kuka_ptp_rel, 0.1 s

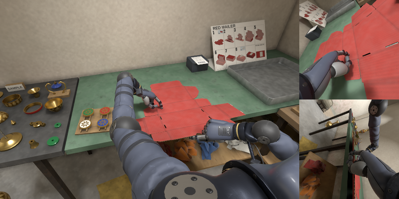R joints 2 19 -36 135 14 -65 -36, 412 -21 881, 61 0 -80, 25 95 19, 0, tips 33 78 94, 30 109 122, 5 40 64, -10 38 58, -22 37 55. L joints 63 14 -36 36 72 -84 -64, 660 165 853, -14 2 -99, -29 96 6, 0, tips 33 -78 95, 29 -111 120, 5 -41 64, -10 -38 59, -22 -37 54. Torso joints 685. Base. Camera 11 282 1444, 77 -14 -62, -22 -98 -4

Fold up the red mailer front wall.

R: PTP_REL {A1 4.72, A2 -1.61, A3 1.21, A4 -0.17, A5 2.50, A6 -4.53, A7 0.55}
L: PTP_REL {A1 -0.10, A2 0.04, A3 0.00, A4 0.17, A5 -0.01, A6 0.03, A7 0.06}
